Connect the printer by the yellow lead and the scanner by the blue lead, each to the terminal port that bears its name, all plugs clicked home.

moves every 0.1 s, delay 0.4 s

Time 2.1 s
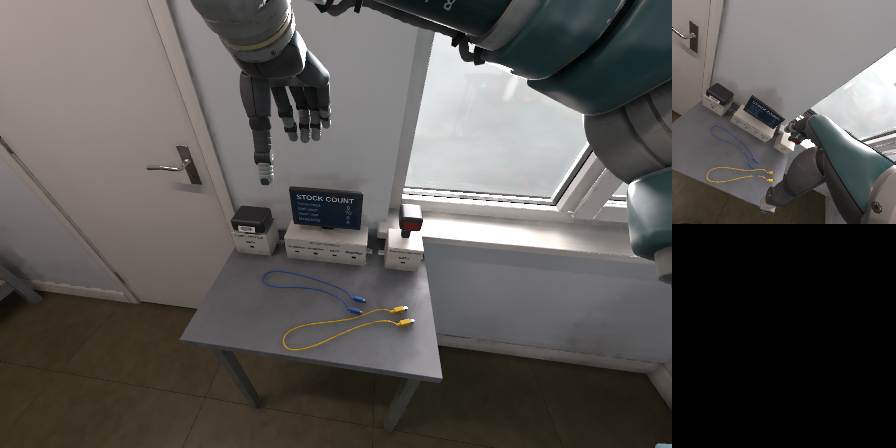C540 R482535330500600500518500598096t515488623i521606624m504606625r487607622l472604602e557510295 E510541

B507535502
B508542502
B510547502
R499499498 B511552502
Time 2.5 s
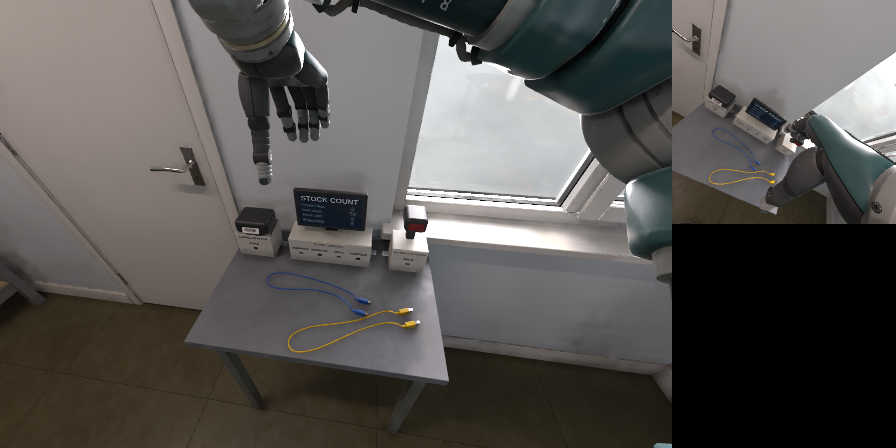C540 R481535330500600500518500598096t515488623i521606624m504606625r487607622l472604602e557510294 E510541

B512556503
B512560503
B513563503
B513565503
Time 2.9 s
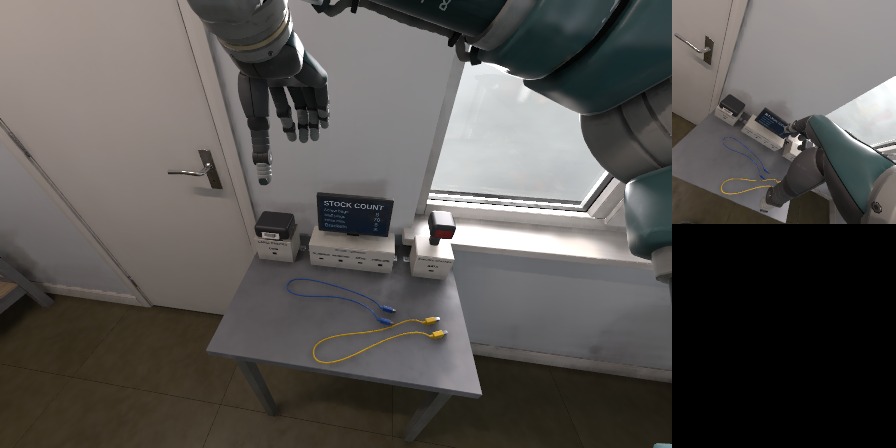C540 R481535330500600500518500598096t515488623i521606624m504606625r487607622l472604602e559510294 E510541

B513566504
B513566504
B514565503
B513562503
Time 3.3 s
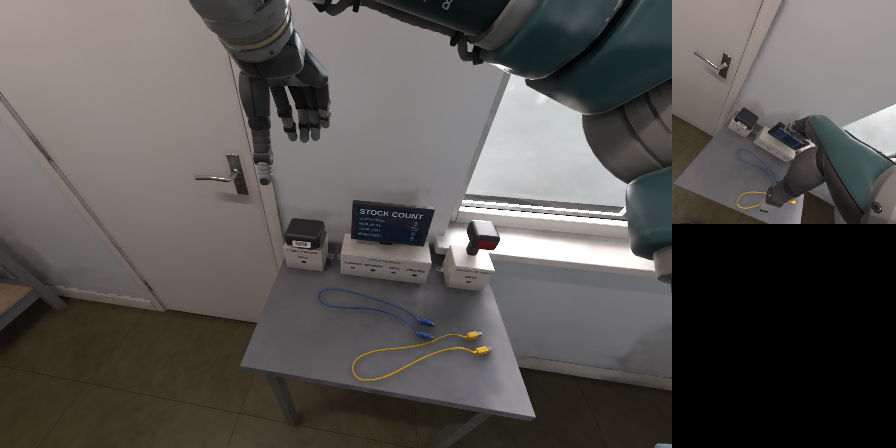C540 R482535330500600500518500598096t515488623i521606624m504606625r487607622l472604602e560510293 E510541

B512559503
B511555503
B511550502
B509544502
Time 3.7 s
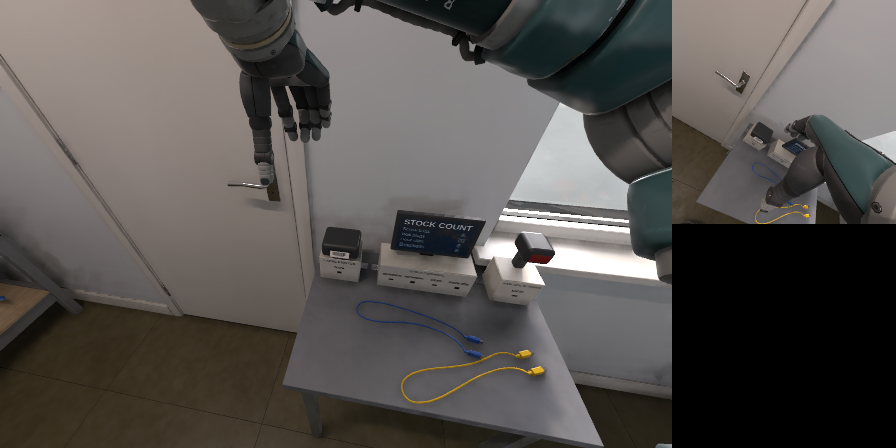C540 R482535330500600500518500598096t515488623i521606624m504606625r487607622l472604602e560510293 E510541

B508538502
B507531502
B505524501
B503516500
